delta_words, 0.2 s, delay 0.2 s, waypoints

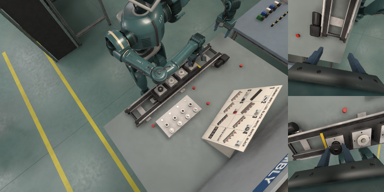R 214 913 615, 0 100 0, -78 0 -63, 38. L 424 872 810, 0 100 0, -63 0 78, 80. Base. Camera 1943, -12 92 38, 99 13 0

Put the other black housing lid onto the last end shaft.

R down 15 tipnear 2 tipright 2 close 12 L away 1 tipaway 0 B500500500
